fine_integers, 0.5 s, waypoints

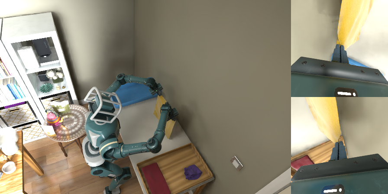R 595 -120 1125, 48 1 -88, 88 1 48, 2. L 594 176 1124, 48 0 -88, -88 0 -48, 2. Base. Camera -37 -936 2451, 27 62 -73, 93 -36 4
59457,-11958,112451,19331,19562,4990,164,59409,17630,112431,-19466,19373,-4898,165,0,0,0

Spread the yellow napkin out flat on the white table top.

63972,-11997,111426,19171,19362,5172,0,63759,17688,111457,-19287,19228,-5014,62,2,2,0
